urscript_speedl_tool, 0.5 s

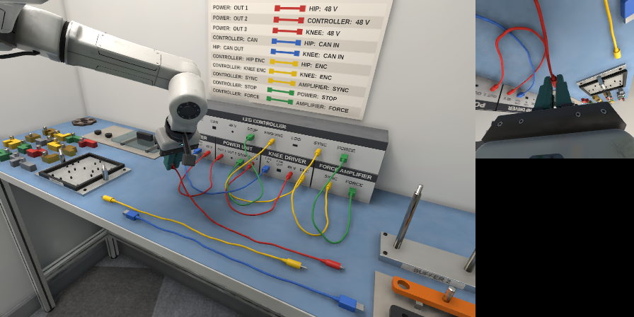R -160 324 629, -29 87 41, -81 0 -58, 11. Base. Camera 407, 2 44 90, 100 -4 0

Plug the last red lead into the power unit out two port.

speedl(in_tool([-0.007, -0.134, -0.004, 0.37, 0.00, 0.63]), a=5)
rq_move(255)
set_base([0.000, 0.000, 0.000])
